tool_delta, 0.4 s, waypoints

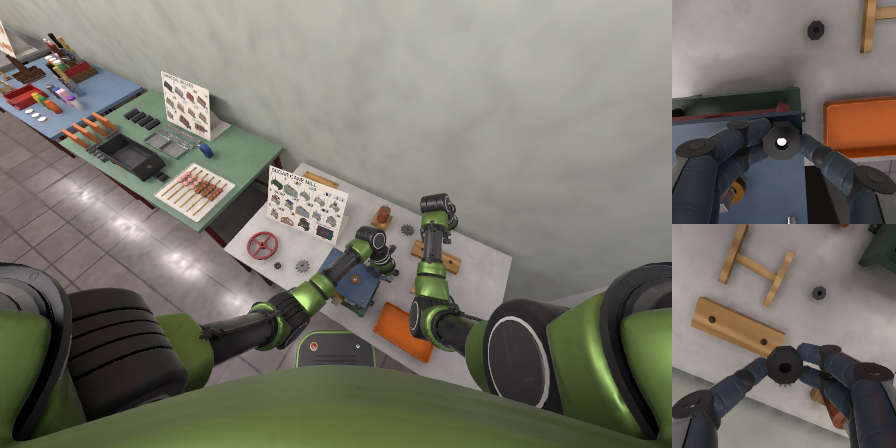R 383 827 410, -1 100 -3, -100 -2 -4, 24, tips 0 -21 145, 12 20 146, -12 19 146. L 160 875 278, -1 100 1, 75 1 -66, 22, tips 0 19 145, 12 -20 146, -12 -19 146. Base. Head 0 60. Camera 1094, 0 87 50, 100 0 0

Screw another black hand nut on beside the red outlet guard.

R500500500500500500485t500512496i500491497m500490497 L500499499499500548485t500468482i500527487m500524489 B500500500 E500500
